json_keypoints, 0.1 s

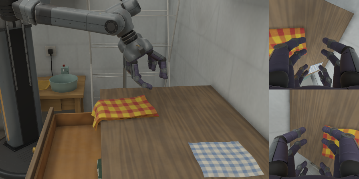R 889 13 930, 46 27 -85, -47 -74 -49, 51, tips 22 -35 176, 22 35 176, -22 35 176, -22 -35 176. L 773 103 921, 39 24 -89, 52 74 43, 51, tips 22 35 176, 22 -35 176, -22 -35 176, -22 35 176. Camera 1467 -866 1314, -57 73 -38, 79 62 1
{"right": {"points": [834.0, -18.8, 1031.7, 906.0, 39.4, 947.4, 872.8, -13.1, 912.8], "thumb": [22.1, -35.0, 175.8], "index": [22.1, 35.3, 175.6], "middle": [-22.1, 35.2, 176.3], "ring": [-22.1, -35.0, 176.0]}, "left": {"points": [725.5, 73.2, 1027.4, 790.9, 128.6, 936.3, 754.3, 76.5, 905.7], "thumb": [21.8, 34.9, 175.6], "index": [22.1, -35.0, 175.6], "middle": [-22.1, -35.0, 175.7], "ring": [-22.1, 34.8, 175.9]}}

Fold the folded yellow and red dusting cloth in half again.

{"right": {"points": [841.7, -13.1, 1027.0, 917.7, 49.4, 949.7, 887.1, -2.2, 910.9], "thumb": [22.1, -34.9, 175.7], "index": [22.1, 35.7, 176.4], "middle": [-22.1, 35.5, 176.3], "ring": [-22.1, -34.7, 175.9]}, "left": {"points": [722.2, 72.8, 1019.9, 792.1, 140.8, 941.6, 758.7, 92.8, 901.9], "thumb": [21.8, 35.5, 175.6], "index": [22.1, -35.0, 175.5], "middle": [-22.1, -35.7, 175.5], "ring": [-22.1, 34.7, 175.9]}}
